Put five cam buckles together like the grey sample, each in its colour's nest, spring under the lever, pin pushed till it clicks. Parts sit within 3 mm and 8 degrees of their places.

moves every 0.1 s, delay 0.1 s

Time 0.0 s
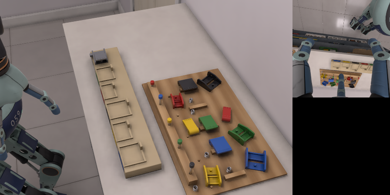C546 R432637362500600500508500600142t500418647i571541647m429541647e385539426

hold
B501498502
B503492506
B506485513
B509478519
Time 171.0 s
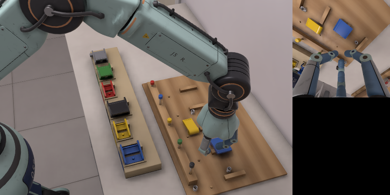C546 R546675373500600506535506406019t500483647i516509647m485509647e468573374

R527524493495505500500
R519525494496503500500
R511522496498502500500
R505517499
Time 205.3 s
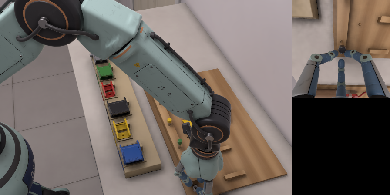C546 R532688355500600501598500482019t500482647i515509646m485509646e466571367

R500507500
R500508500
R500507500
R500504500
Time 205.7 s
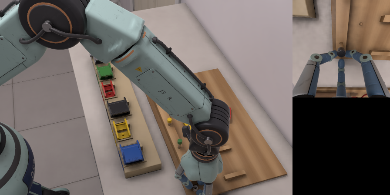C546 R533691354500600501598500482019t500482647i515509646m485509646e467572367

hold
hold
R499501501499500501500
R499503501499501501500
R500504501
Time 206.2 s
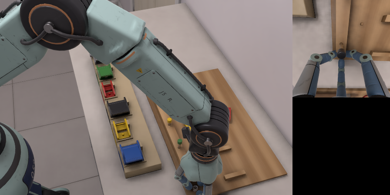C546 R532692355500600500598500481019t500482647i515509646m485509646e468573367

R500503500
hold
R500501500
R500501500
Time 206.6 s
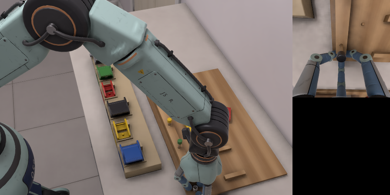C546 R532693355500600500598500481019t500482647i515509646m485509646e468573367

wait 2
R500501500t500505499i497498500m504497500
R500502500t500505500
Ri496498500
Rt500502499i497498498m504498498
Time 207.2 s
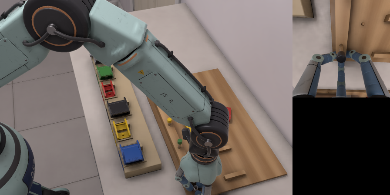C546 R532693355500600500598500481011t500487647i512508646m489507646e468573367

Rt500503498i496497498m504498498
hold
Rt500503499
hold
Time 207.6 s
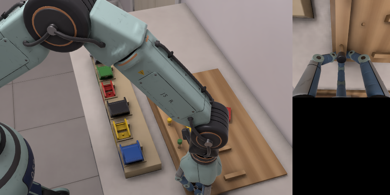C546 R532693355500600500598500481008t500488646i511507646m490506645e468573367

hold
R500500500
R500500499
R501500498
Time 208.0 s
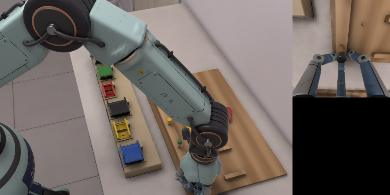C546 R532693355500600500598500481008t500488646i511507646m490506645e468573367

R501500498
R500500498
hold
R500501499
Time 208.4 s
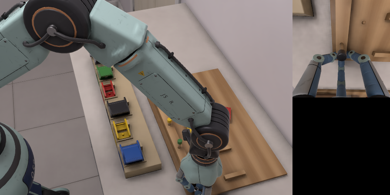C546 R532693354500600500598500481008t500488646i511507646m490506645e468573367

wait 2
Rt500501500i498499500m501499500
Rt500499500i499500500m500499500
Rt500498500i502501500m498501500
Rt500498500
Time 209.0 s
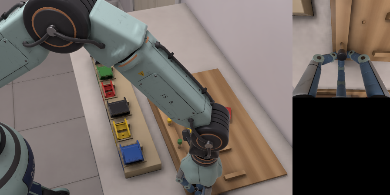C546 R532693354500600500598500481009t500487646i511507646m490506646e468573366

hold
hold
hold
R500500501t500498500i502501500
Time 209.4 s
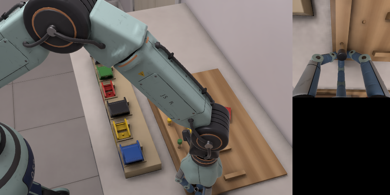C546 R532693354500600500598500481012t500487646i513507646m488507646e468573366

R500500502
R500500502
Ri499499500
hold
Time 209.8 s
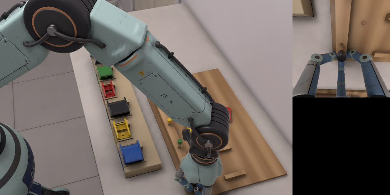C546 R532693354500600500598500481014t500485646i514508646m488507646e468573367

Rt500501500
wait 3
Rt500499500m499501500
Rt500498501i501501501
Rm498501501
R500500501
hold
hold
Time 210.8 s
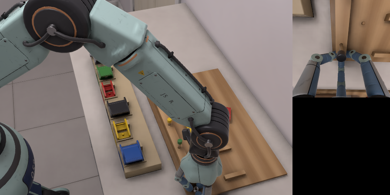C546 R532693354500600500598500481015t500484646i513508646m487508646e468573367

hold
Rt500501499i498499499m502499499
Rt500503499i496498498m504498498
hold
R500500501
hold
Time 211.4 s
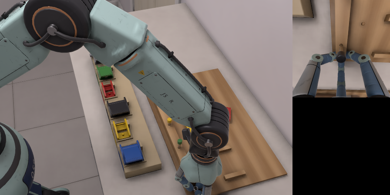C546 R532693355500600500598500481010t500487646i511507645m489506645e468573367

Ri499499500
hold
hold
hold
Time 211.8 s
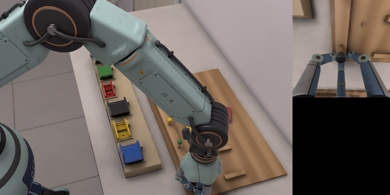C546 R532693355500600500598500481010t500487646i511507645m489506645e468573367

Ri498499499
R500499500
hold
hold
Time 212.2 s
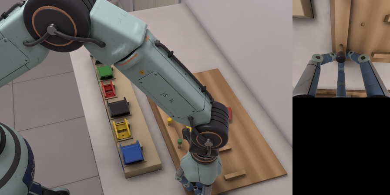C546 R532693355500600500598500481010t500486646i510506645m489506645e468573367

hold
R500499500
hold
R500499500
R500499500
R500499500m502499500
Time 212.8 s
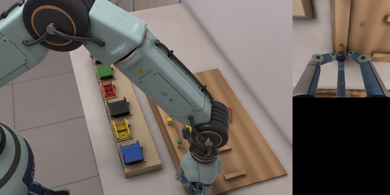C546 R532692355500600500598500481010t500486646i510506645m489506645e468573367

R500499500
Rt500502499
hold
hold
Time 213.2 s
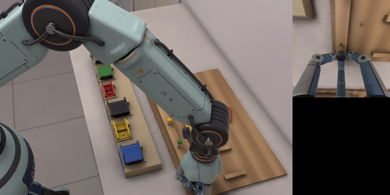C546 R532692355500600500598500481009t500487645i510506645m489506646e468573367

R500499499
R500497498
R498493497
R496490496
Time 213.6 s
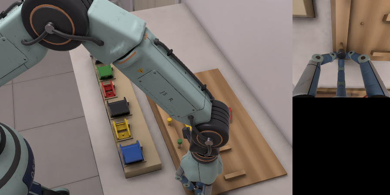C546 R532691354500600500598500481009t500487645i510506645m489506646e467572367

R491487494t500501500
R487486493500501500500
R483485496500503500500
R479487502500506500500t500502499
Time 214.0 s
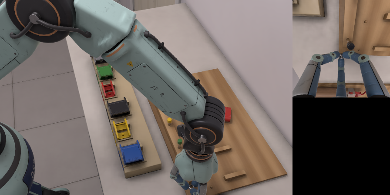C546 R527685352500600500598500479009t500487646i510506645m489506646e462566366

R476489510500510501500
R474490516500512501500i498498499m502498498
R472491519500514500500
R471491520500515500500
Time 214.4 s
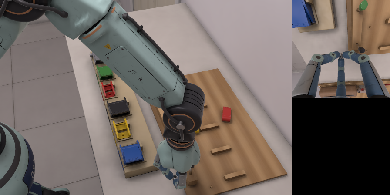C546 R514680359500600500591500459009t500487646i511506645m490506645e453558370

R471491521500515501500m502499499
R473492521500515501500
R475493521500516501500
R477494521500516500500
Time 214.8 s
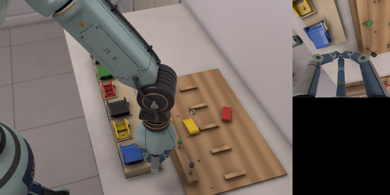C546 R504677367500600499581500442009t500487646i511506645m490506645e444551374

R480497521501516500500
R484499522501517501500
R488500523500517501500
R489500523500517500500
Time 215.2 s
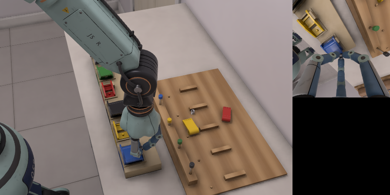C546 R496676378500600499561499421009t500487646i511506645m490506645e438549378

R488501523501517500500
R488502523501517500500
R489503522500516500500
R489503519500514500500
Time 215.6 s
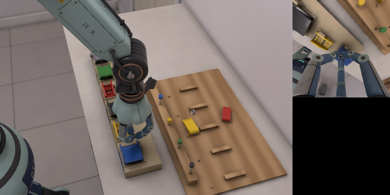C546 R491677386500600499543499410009t500487646i511506645m490506645e435547381

R488506516500511500500
R488508513501507500500
R490509510501505500500
R493509507500503500500
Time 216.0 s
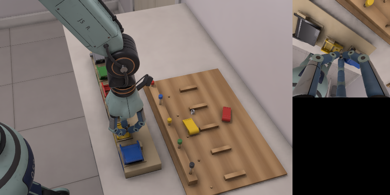C546 R486680392500600500531500405009t500487646i511506645m490506645e435547383

R495508504
R497505501
R499502500501500500500
hold
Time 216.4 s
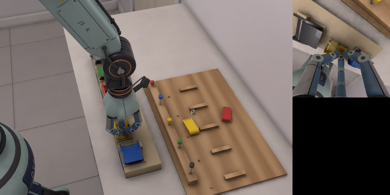C546 R485682393500600500530500405009t500487646i511506645m490506645e436548383

hold
R499501501
R499503501
R499504501
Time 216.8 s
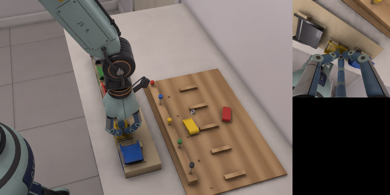C546 R484683393500600500530500405009t500487646i511506645m490506645e436548384

R499504501
R499503500
R500502500
hold
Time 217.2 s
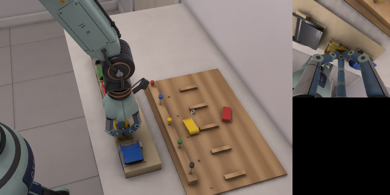C546 R484684393500600500530500405009t500487646i511506645m490506645e437549384

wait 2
Rt500501500i499500500m501500500
Rt500500501i499500500m501500500
Rt500501500i499500500m501500500
Ri500499500m500499500
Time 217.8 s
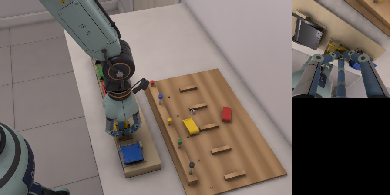C546 R484684393500600500530500405010t500487646i511507646m489506645e437549384

Rt500501499
R500501500
Ri499499499m501499499
hold
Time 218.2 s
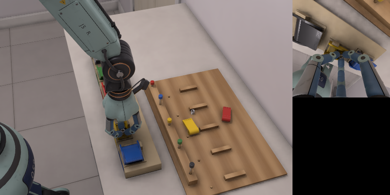C546 R484684393500600500530500405010t500487646i511506646m489506645e438549384

hold
hold
Ri499499499
Rt500499499i501500499m499501499
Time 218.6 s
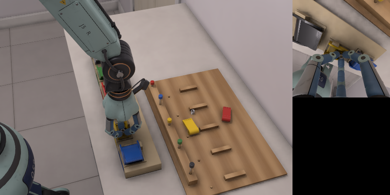C546 R484684393500600500530500405009t500487646i511506645m489506645e438549384

hold
Ri501501500m499501500
Rt500499500
Rt500499501i501501501m499500501
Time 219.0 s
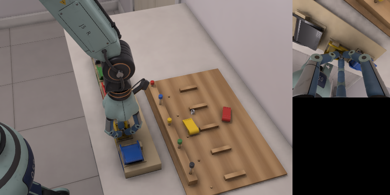C546 R484684393500600500530500405012t500485645i512507645m488507644e438549384

Rm499501501
Rm498501502
R500499500
R500497500i501500501
R500494500
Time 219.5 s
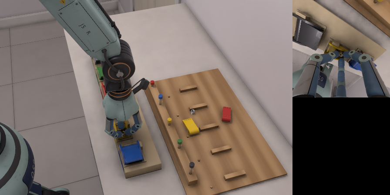C546 R484684393500600500530500405014t500485646i513507646m487507646e437548384

R500491500t500499500i501500500
R500492500i501501500
R500496500m499501500
R500499500i501501501
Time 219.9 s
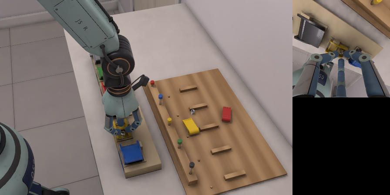C546 R484681393500600500530500405016t500484646i514508646m487508646e435547383

Rt500499501
Rm499500500
R500499500t500487500i511506500m489506500
R501496500500498500500
R504492501500493500500t500491500m491505500
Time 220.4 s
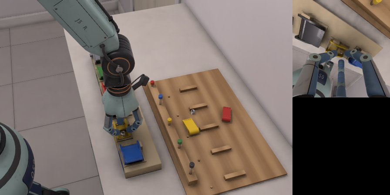C546 R484680393500600500531500405034t500474646i521512647m479512646e434547383

R508488501500487500500
R512486502501480501500m498501500
R514486502501474501500
R516489503501470501500
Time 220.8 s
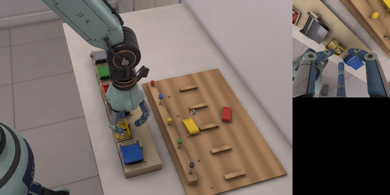C546 R490673394499600501561501421042t500471647i525514647m475515646e433546383

R517493503501469501500
R518496503501469502500
R518498503501469502500
R518500503501469501500
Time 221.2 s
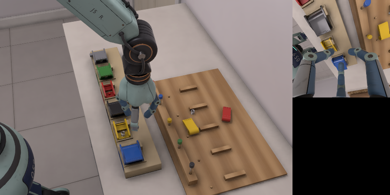C546 R496672396496600501588504452043t500471647i525514647m475515646e438549383

R518500503501468501500
R517500504500468501500
R516500505500469501500
R517500504500469502500
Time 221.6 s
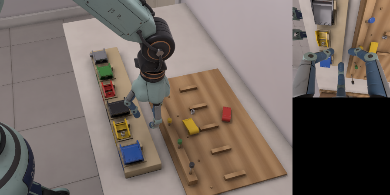C546 R504672397494600499600506497043t500471647i525514647m475515646e443552385

R518500503500469502500
R517500503500469501500
R517500504500468501500
R517500504499469501500
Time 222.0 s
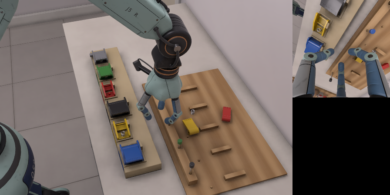C546 R511672399492600496590509544043t500471647i525514647m475515646e449556387

R518500504499469501500
R518500503499469501500
R517500503499469501500
R516500504499469501500
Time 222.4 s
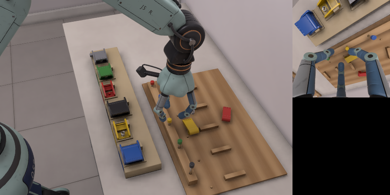C546 R519672400493599491560511579043t500471647i525514647m475515646e454560389

R516500504499469500500
R516500503498469500500
R517502503498468500500
R517506503499470500500
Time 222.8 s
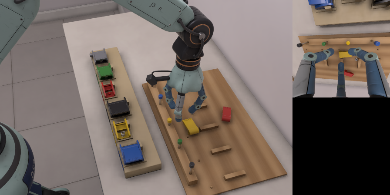C546 R526672402498599486517514598043t500471647i525514647m475515646e457563391

R516512503499470500500
R514518503499473500500
R512522502499477500500
R509522501499484499500
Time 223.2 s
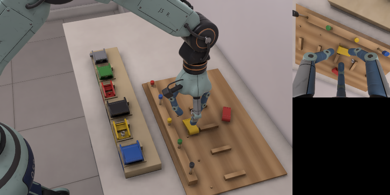C546 R533679403503599485477515596043t500471647i525514647m475515646e462568393

R505519501499492499500
R501513501500497500500
R499509501
R500504500
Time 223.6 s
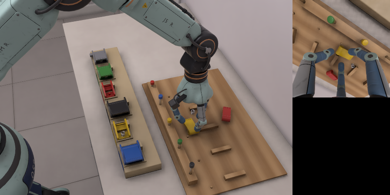C546 R534685403504599485470515594043t500471647i525514647m475515646e464571393

hold
R500500500
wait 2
R500503500500500499500
R501506501
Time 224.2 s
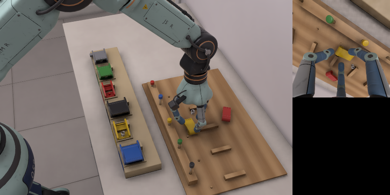C546 R534686403504599485470515594043t500471647i525514647m475515646e464571394

R500508500
R500508500
R500509500
R500508500
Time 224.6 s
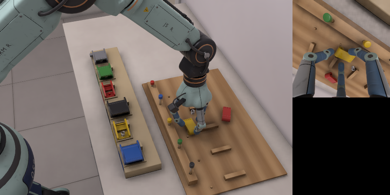C546 R534689403505599485470516594043t500471647i525514647m475515646e466573394

R500506500
R500505500
R500504500
hold
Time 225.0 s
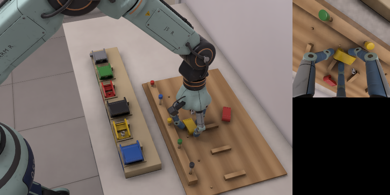C546 R534692403505599485470516594043t500471647i525514647m475515646e467574394

R500501500
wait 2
Rt500506500i496498500m504498500
R500501500
Rt500506500i496498500m504498500
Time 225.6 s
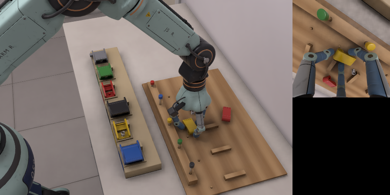C546 R534692403505599485470516594038t500474647i524513647m476514647e467575394

R500501500t500506500i496498500m504498500
Rt500501500i496498500m504498500
Rt500502499i498499499m502499499
Rt500505497i494497497m506497497
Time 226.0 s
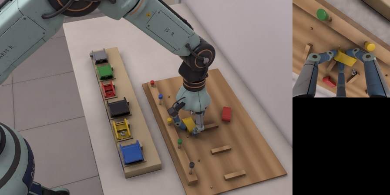C546 R534692403505599485470516594031t500478647i521512647m479512647e467574394

hold
Ri494497498m506497498
Rt500504499
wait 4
R500499500
R500497500
R500494500
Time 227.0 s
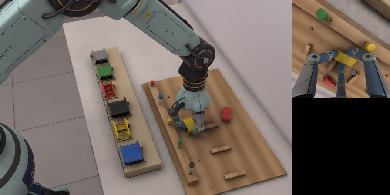C546 R534692403505599485470516594030t500479646i521512646m479512646e467574394

R500490500
R500487500
R500485500500501500500
R499483501501502500500
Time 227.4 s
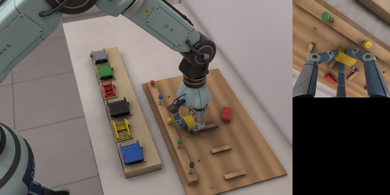C546 R534688403505599485470516594029t500479646i521512646m479512646e465572394

R497480501501505500500
R494475500501509500500
R491473499501512501500
R491476499502515500500i493498498m507497498
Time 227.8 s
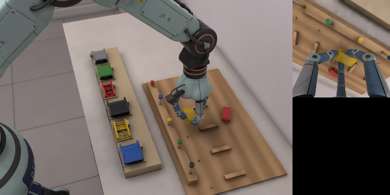C546 R532678404504599486480514597029t500479646i521512646m479512646e460566392

R491482499503517500500
R491489498502518500500
R490495499502519500500
R490498499503519500500
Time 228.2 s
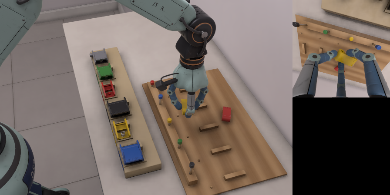C546 R528671403501599489505511599029t500480646i520512646m479512647e456562391

R490499499503519499500
R490500499502519499500
R490500499502519500500
R490500499503518500500
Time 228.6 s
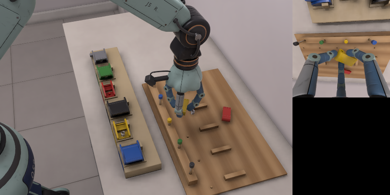C546 R523671403499600493537507593029t500480646i520512646m479512647e453560389

R490500499503518499500
R489500499502519499500
R489499499502518499500t500503499m507498497
R489500498503518499500
